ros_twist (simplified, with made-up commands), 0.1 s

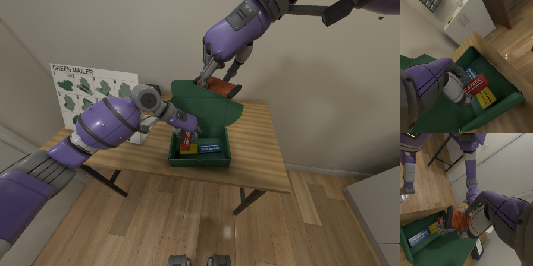R 452 -38 1151, 30 17 -94, -50 87 0, 29, tips 15 16 124, 15 76 125, 7 45 63, -10 43 56. L 492 46 894, 18 -1 -98, 6 100 0, 29, tips 15 -20 124, 22 -64 126, 4 -64 126, -12 -55 121. Base. Head 0 50. Camera 164 0 1309, 64 0 -77, 0 -100 0

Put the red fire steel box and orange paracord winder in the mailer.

right_twist: {linear: {x: 0.000, y: 0.000, z: 0.000}, angular: {x: 0.00, y: 0.00, z: 0.00}}
right_gripper: {position: 0.014}
right_thumb: {thumb_x: 0.000, thumb_y: 0.000, thumb_z: 0.000}
right_index: {index_x: 0.000, index_y: 0.000, index_z: 0.000}
right_middle: {middle_x: 0.000, middle_y: 0.000, middle_z: 0.000}
right_ring: {ring_x: 0.000, ring_y: 0.000, ring_z: 0.000}
left_twist: {linear: {x: 0.009, y: -0.007, z: -0.091}, angular: {x: 0.00, y: 0.00, z: 0.00}}
left_gripper: {position: 0.014}
left_thumb: {thumb_x: -0.005, thumb_y: 0.020, thumb_z: 0.001}
left_index: {index_x: -0.004, index_y: -0.010, index_z: -0.007}
left_middle: {middle_x: 0.000, middle_y: 0.000, middle_z: 0.000}
left_ring: {ring_x: 0.000, ring_y: 0.000, ring_z: 0.000}
cmd_vel: {linear: {x: 0.000, y: 0.000}, angular: {z: 0.00}}
head: {pan: 0.00, tilt: 0.00}
